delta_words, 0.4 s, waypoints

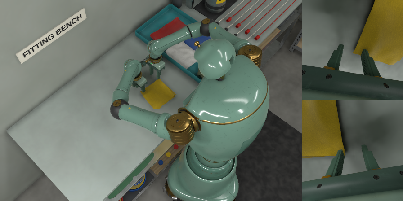R 32 1536 1043, 0 99 -17, -71 12 69, 40. L -52 1537 955, 17 99 0, 72 -12 -69, 40. Base. Camera 2330, 1 87 49, 100 -1 0

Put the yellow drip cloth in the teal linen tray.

R right 5 up 25 away 2 tipaway 2 tipleft 1 open 5 L up 27 near 4 tipleft 2 open 5 B500500500
